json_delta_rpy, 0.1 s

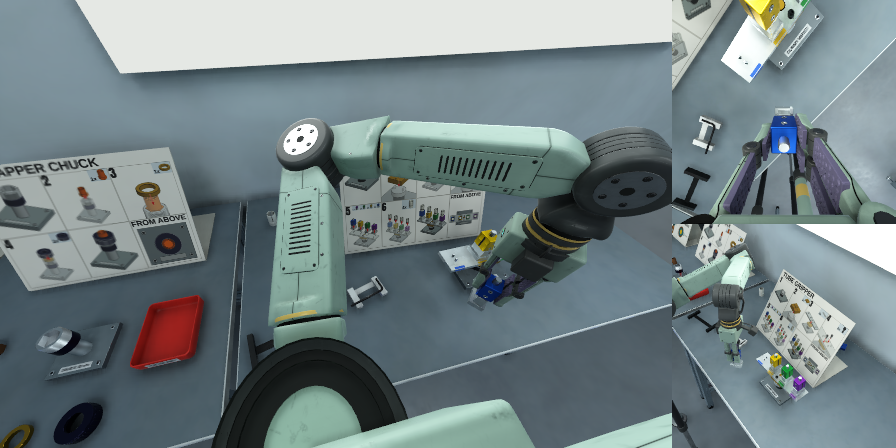R 359 -334 159, 0 0 -100, -75 -66 0, 27. Base. Head -12 48. Camera 233 -17 537, 65 -14 -74, -21 -98 0

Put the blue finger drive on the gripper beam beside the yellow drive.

{"arm": {"position": {"x": 6.7, "y": -1.4, "z": 2.2}, "rotation": {"roll": 0.0, "pitch": 0.1, "yaw": 3.4}, "grip": 0.00}}
